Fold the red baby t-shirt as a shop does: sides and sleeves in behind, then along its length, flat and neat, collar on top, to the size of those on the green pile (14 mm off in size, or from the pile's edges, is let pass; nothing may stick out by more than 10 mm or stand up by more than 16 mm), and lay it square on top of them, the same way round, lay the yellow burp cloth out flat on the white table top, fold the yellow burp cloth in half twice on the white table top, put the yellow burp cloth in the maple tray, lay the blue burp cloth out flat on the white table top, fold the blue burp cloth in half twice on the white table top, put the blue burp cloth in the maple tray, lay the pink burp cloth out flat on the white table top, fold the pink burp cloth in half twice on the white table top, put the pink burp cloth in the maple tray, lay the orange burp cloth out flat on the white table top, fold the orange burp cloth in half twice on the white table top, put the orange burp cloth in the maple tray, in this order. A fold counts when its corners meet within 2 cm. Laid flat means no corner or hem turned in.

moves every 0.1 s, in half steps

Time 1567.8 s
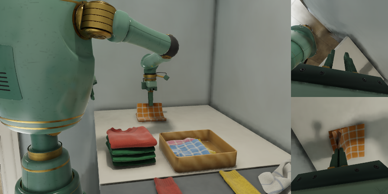C513 R507590580503600494519494402003e522511516 L428584581514595527569471566030e363566539

R488518511497492500500
R488518511498492499500
R492518509498494499500
R494518508498494499500
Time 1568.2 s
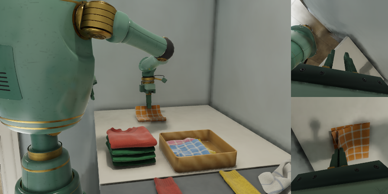C513 R505594582504600492524492403003e517514520 L428584581514595527569471566030e363566539

R496518507498494499500
R498514506498496499500
R497508503
hold
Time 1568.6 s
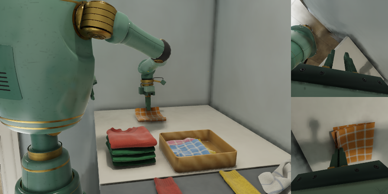C513 R504597583505600491526491404003e514516522 L428584581514595527569471566030e363566539

hold
hold
R504504498
R507510498
R507514498
